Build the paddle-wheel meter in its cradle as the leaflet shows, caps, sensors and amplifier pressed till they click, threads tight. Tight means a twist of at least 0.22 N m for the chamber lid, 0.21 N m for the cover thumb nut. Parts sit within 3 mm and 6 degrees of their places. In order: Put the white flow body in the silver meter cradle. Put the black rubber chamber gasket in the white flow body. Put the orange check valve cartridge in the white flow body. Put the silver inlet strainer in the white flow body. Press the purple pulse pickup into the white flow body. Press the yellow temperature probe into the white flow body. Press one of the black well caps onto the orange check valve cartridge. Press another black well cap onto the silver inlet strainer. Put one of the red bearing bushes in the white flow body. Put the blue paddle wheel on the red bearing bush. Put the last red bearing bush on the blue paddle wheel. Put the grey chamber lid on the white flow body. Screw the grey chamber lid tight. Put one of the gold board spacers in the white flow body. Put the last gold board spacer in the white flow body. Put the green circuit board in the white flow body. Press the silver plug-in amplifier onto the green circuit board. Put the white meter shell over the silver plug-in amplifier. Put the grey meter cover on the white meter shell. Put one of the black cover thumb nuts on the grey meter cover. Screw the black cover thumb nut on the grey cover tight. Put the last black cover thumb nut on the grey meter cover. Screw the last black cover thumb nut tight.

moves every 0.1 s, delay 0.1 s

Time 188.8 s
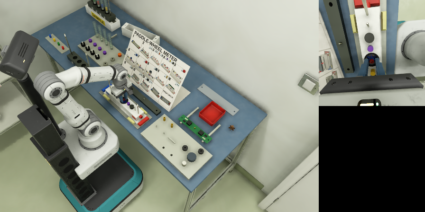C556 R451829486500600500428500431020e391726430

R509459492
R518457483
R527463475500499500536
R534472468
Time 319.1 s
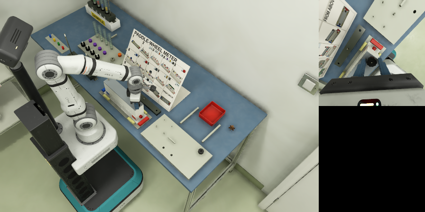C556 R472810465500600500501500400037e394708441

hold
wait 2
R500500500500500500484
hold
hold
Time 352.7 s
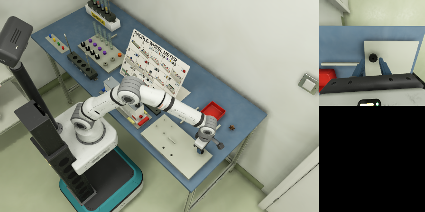C556 R555830412500600500434500425041e473733430

R498514497500501500500
R499514498
R500510500
R499506500
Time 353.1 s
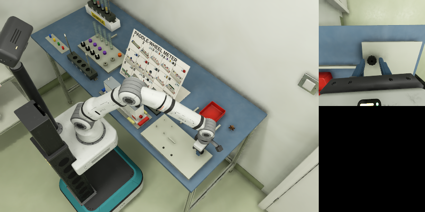C556 R555835411500600500433500426041e474734429

hold
R500501500
hold
R500500500500500500479
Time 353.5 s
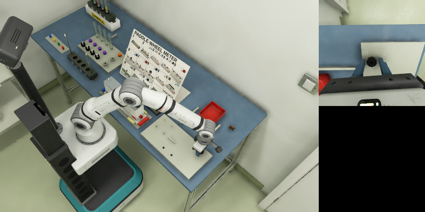C556 R555837411500600500433500426041e475735429

hold
hold
hold
hold
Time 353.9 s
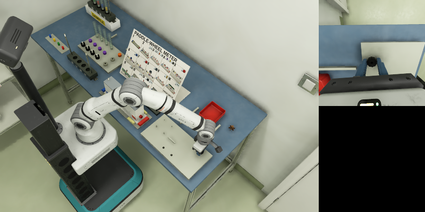C556 R555837411500600500433500425029e475735429

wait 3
R499493501
R496486503500499500500
R485479512500494500500
R473476521500489500500
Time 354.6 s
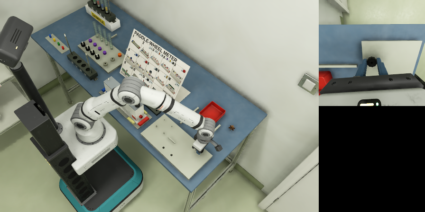C556 R554833412500600500434500425029e473733430

R464475529500486500500
R460477532500484500500
R459480533500483501500
R458481534500483501500
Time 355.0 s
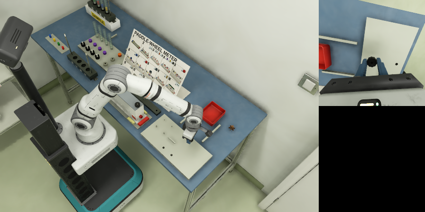C556 R539824424501600499451500413029e460722436

R457482534500484501500
R457482534501484501500
R457483534501487501500
R457484534500489500500
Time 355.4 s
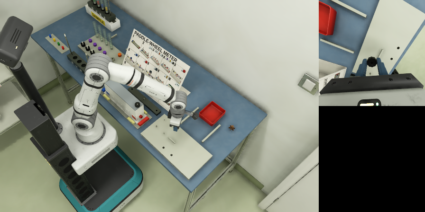C556 R521816437500600500472500404029e442713442

R457484535500490500500
R457484535501490501500
R457485534501489501500
R457485534500488501500
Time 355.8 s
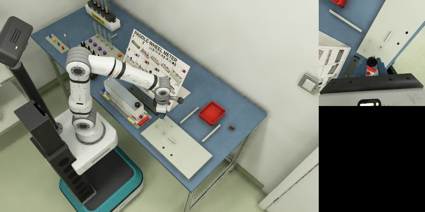C556 R503810451500600500486500401029e423708446

R457485535500487501500
R457485535501486501500
R456486535501485501500
R456486535500484501500
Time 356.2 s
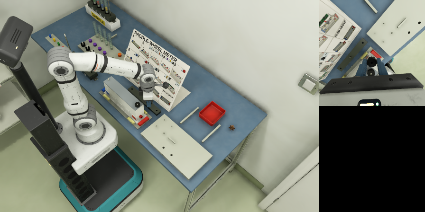C556 R485804465500600500506500400029e405707445

R457487535500482501500
R458488535501481501500
R459489533501481501500
R462489532501481500500
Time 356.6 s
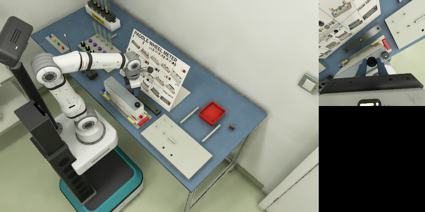C556 R467799479500600499531499405029e392708437

R463490530501480501500
R464491529500480501500
R465492528500481501500
R466493529501481501500
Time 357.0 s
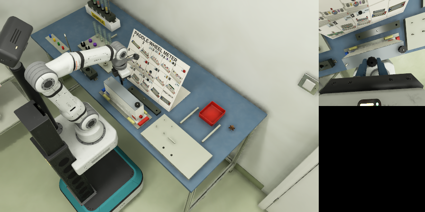C556 R452795491501600499556499417029e390710428

R466494528501480501500
R466495528500481501500
R467497528500483501500
R470500526501485501500
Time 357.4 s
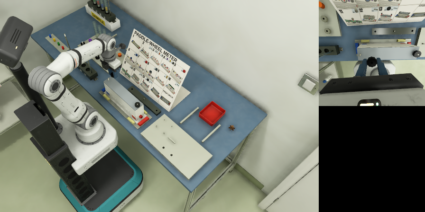C556 R438793502501600499576499435029e394710423

R478503518501490501500
R487505511500495501500
R495506505500498500500
R499504503
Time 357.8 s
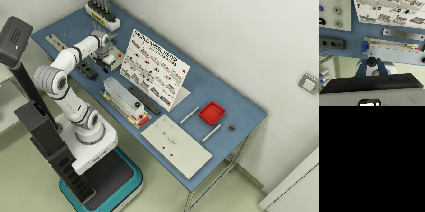C556 R430795508500600500584500445029e399709425

R500502500
hold
hold
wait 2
R500505501
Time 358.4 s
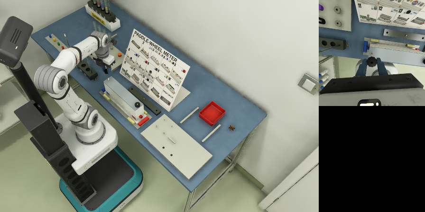C556 R430796508500600500584500445029e400709425

R500511500
R500518500
R500522500
R500520500
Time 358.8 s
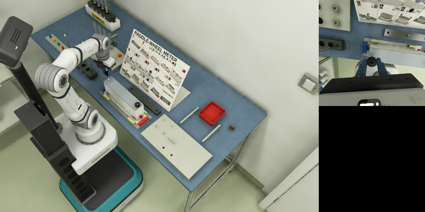C556 R430801508500600500584500445029e400709426

R500515500
R500507500
hold
R500500500
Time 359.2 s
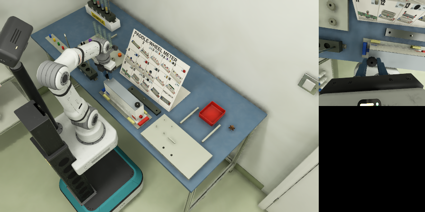C556 R430806508500600500584500445029e401708429

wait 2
R500502500
R500505500
R500506500
R500506500
R500507500
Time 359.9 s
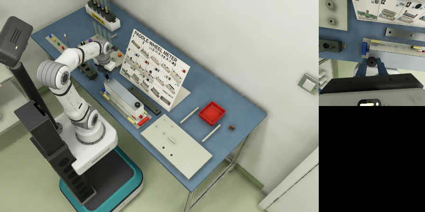C556 R430808508500600500584499445029e402708430

R500506500
R500506500
hold
R500501501
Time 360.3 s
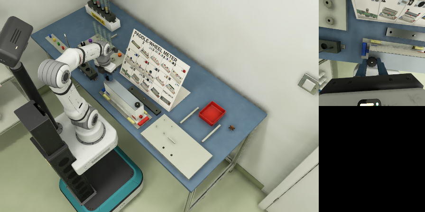C556 R430810508500600500584500445029e402708431

hold
hold
R500501501500522500500
R500501501500545500500
R500500501500556500500
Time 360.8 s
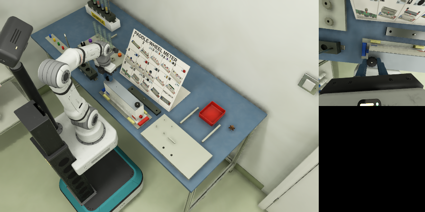C556 R430810508500600500578500437029e402708431

R500500501501557500500
R500500501501557500500
R500500501500557500500
R500500501501557500500
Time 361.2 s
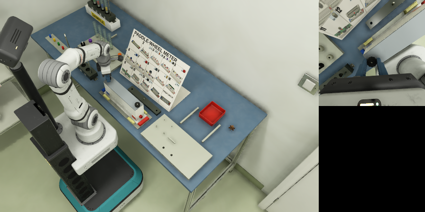C556 R430810508500600499509499400029e402708431

R500500501501557500500
R500500501501557500500
R500500501501556500500
R500500501501556500500
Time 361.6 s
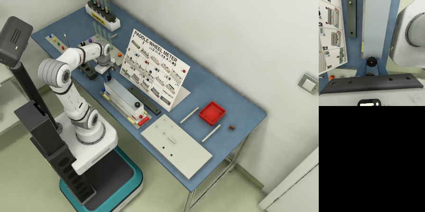C556 R430810508500600499434500425029e402708432

R500500501501557500500
R500501501501557500500
R500501501501557500500
R500500501501556500500
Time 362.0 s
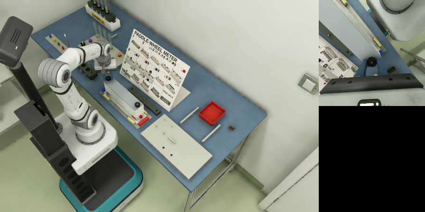C556 R430811508500600499400500496029e402708432

R500500501501556500500
R500500501501557500500
R500500501500557500500
R500501501500557500500
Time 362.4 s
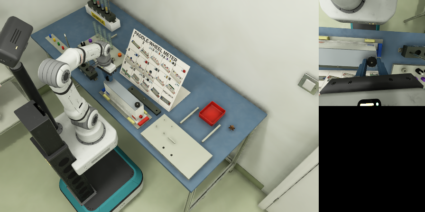C556 R430811508500600500428500569029e402708432

R500501501501556500500
R500500501501556500500
R500500501501557500500
R500500501501557500500
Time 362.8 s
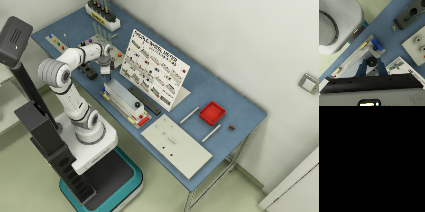C556 R430811508500600500500500600029e402708432

R500500501501556500500
R500501501501556500500
R500501501500557500500
R500500501500557500500
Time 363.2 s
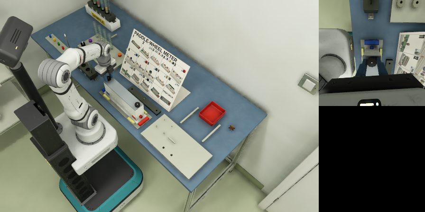C556 R430811508500600500572500569029e402708432

R500500501501553499500
R500500501501534499500
hold
R500500501500502500500
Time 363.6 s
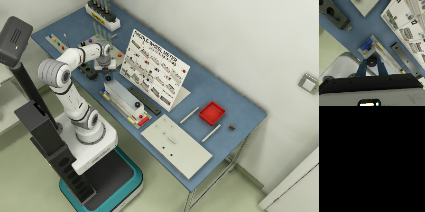C556 R430811508500600500600500507029e402708431

hold
hold
R500500500500500500500
hold
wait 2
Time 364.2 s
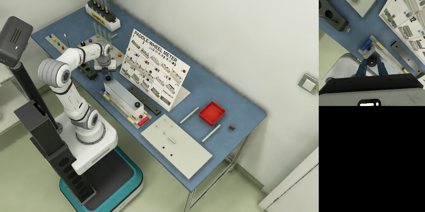C556 R430811508500600500600500505029e402708432

R500500500500500500515
R500500500500500500508
hold
hold
R500500500500498500500
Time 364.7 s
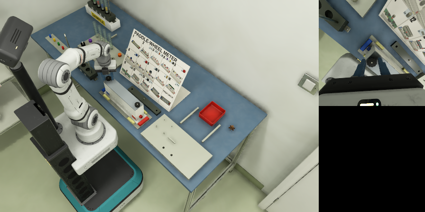C556 R430811508500600500600500504037e402708432

R500500501500481500500
R500500501500460500500
R500500501500447500500
R500500500500444500500
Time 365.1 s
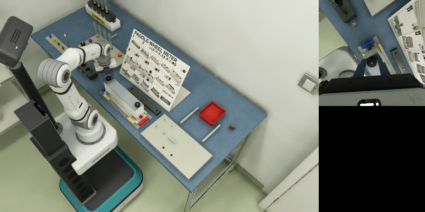C556 R430811508500600500592500540037e402708432

R500500500500444500500
R500500500500444500500
R500499500500443500500
R500499500500443500500
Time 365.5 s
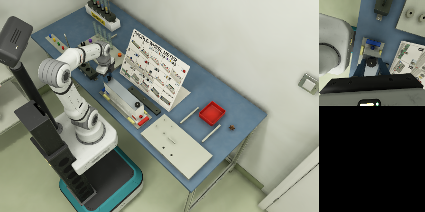C556 R430811509500600500534500594037e402708432

R500500500500444500500
R500500500500444500500
R500500500500443500500
R500500500500443500500
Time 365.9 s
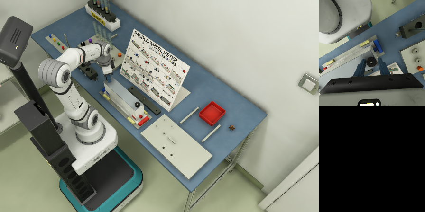C556 R430811509500600500456500590037e402708432

R500500500500444500500
R500500500500444499500
R500500500500443499500
R500500499499443500500
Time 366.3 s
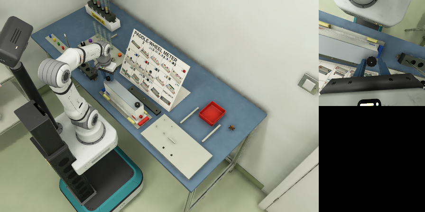C556 R430811509500600500405500530037e402708432

R500500500499444500500
R500500500500444500500
R500500500500443500500
R500500500500443500500
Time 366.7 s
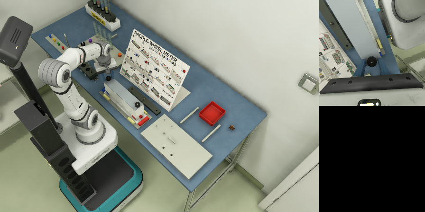C556 R430811508499600500412499452037e402708432

R501500500500444500500
R500499500500444500500
R500499500500444499500
R500500500500443499500
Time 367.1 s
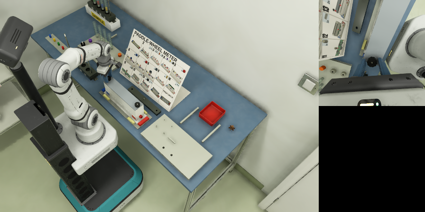C556 R430811508500600499474499403037e402708432

R500500500500443500500
R500500500500444500500
R500500500500444500500
R500500500500445500500
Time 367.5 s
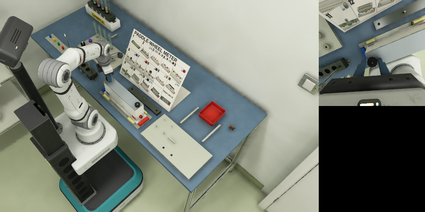C556 R430811509500600500552500414037e402708432

R500500500500461500500
R500500500500483500500
hold
hold
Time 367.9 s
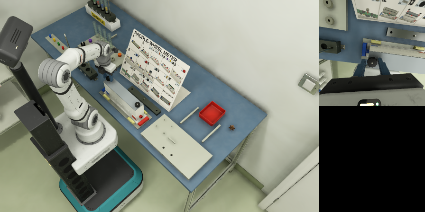C556 R430811508500600500584500446037e402708432

R500500500500500500484
hold
hold
hold
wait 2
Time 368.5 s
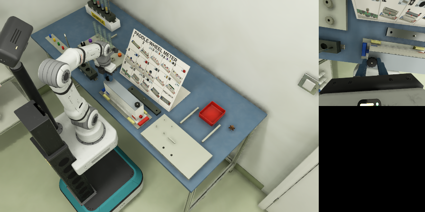C556 R430811508500600500584500446029e402708432

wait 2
R500500500500523500500
R500500500500545500500
R500500500500556500500
R500500500500556500500
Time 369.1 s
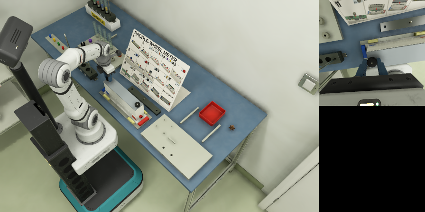C556 R430811508500600500556500417029e402708432

R500500500500557500500
R500500500501557500500
R500500500501556500500
R500500501500556500500
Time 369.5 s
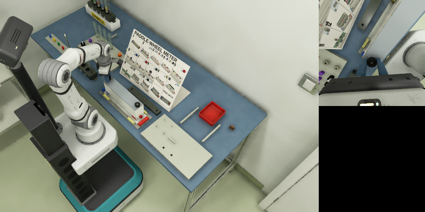C556 R430811508500600500478500402029e402708432

R500500501500557500500
R500500501501557500500
R500500501501557500500
R500500501501556500500
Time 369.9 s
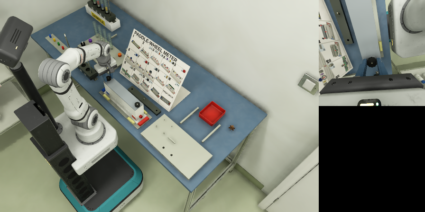C556 R430811508500600499415499448029e402708432

R500500501501556500500
R500500501501557500500
R500500501501557500500
R500500501501557500500
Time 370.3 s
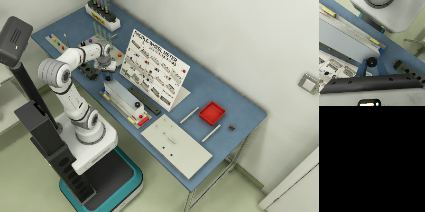C556 R430811508499600500403500526029e402708432

R500500501500556500500
R501500501500556500500
R501500501501557500500
R501500501500557500500
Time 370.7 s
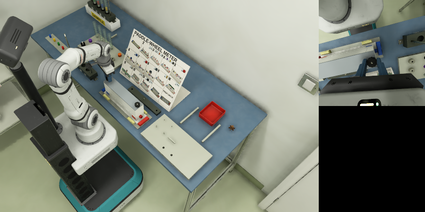C556 R430811508499600500452500588029e402708432

R501500501500556500500
R501500500500556499500
R501500500501557499500
R501500500501557500500
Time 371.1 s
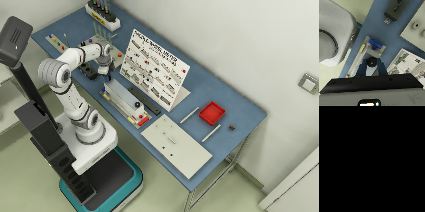C556 R430811508500600500530500595029e402708432

R501500500500557500500
R501500500500556500500
R501500500500556500500
R501500500500553500500
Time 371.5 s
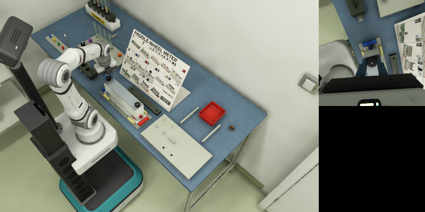C556 R430811508500600500590500544029e402708432

R500500500500534500500
R500500500500514500500
hold
hold
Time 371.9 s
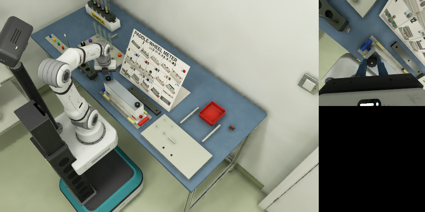C556 R430811508500600500600500505029e402708432

R500500500500500500515
R500500500500500500508
hold
hold
R500500500500496500500
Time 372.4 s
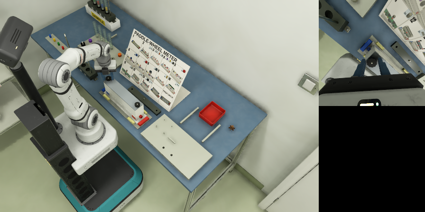C556 R430811508500600500600500505037e402708432

R500500500500477500500
R500499500500457500500
R500499500500446500500
R500500500500444500500
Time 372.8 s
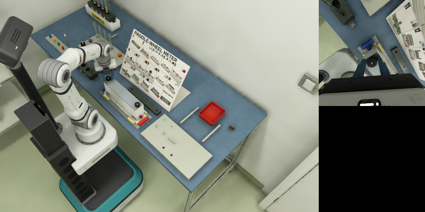C556 R430811508500600500594500535037e402708432

R500500500500443500500
R500500500500443500500
R500500500500444500500
R500500500500444500500
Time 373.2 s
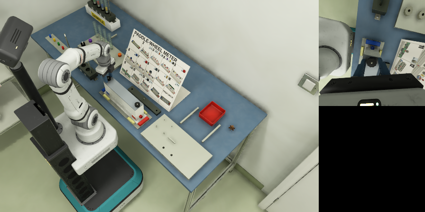C556 R430811508500600500540500592037e402708432

R500500500500443500500
R500500500500443500500
R500500500500444499500
R500500500500444499500
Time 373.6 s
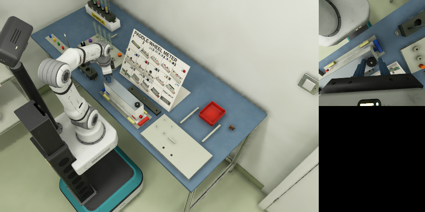C556 R430811508499600500461499592037e402708432

R500499500499443500500
R500499500499443500500
R501500500500444500500
R500500499500444500500
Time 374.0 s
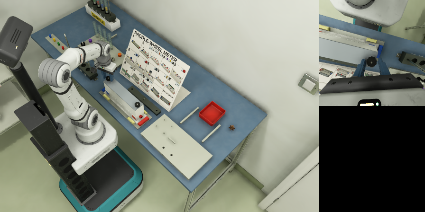C556 R430811509500600500406500535037e402708432

R500500500500444500500
R500500500500443500500
R500500500500443500500
R500500500500444499500
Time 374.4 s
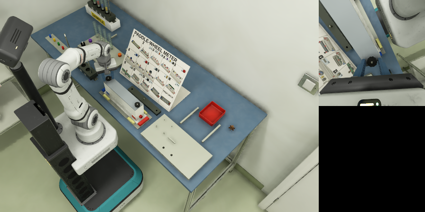C556 R430811508499600500410499457037e402708432

R500500500500444499500
R500500500500443500500
R500500500500443500500
R500500500500444500500
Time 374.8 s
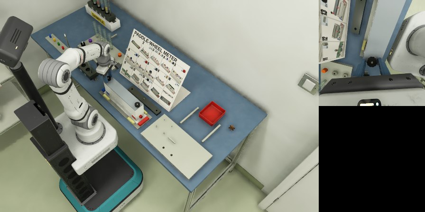C556 R430811508500600500469500405037e402708432

R500500500500444500500
R500499500500444500500
R500500500500443499500
R500500500500447499500
